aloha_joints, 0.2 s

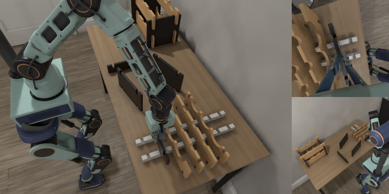R joints 23 40 -21 106 23 38 32, 400 -313 834, 0 0 -100, -100 1 0, 11. Torso joints 342. Base. Camera 205 -662 1642, 22 56 -80, 93 -36 1
[0.410, 0.704, -0.375, 1.847, 0.397, 0.659, 0.559, 0.08, 0.342, 0.000, 0.000, 0.000]

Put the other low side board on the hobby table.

[0.370, 0.609, -0.424, 1.842, 0.347, 0.763, 0.600, 0.00, 0.342, 0.000, 0.000, 0.000]
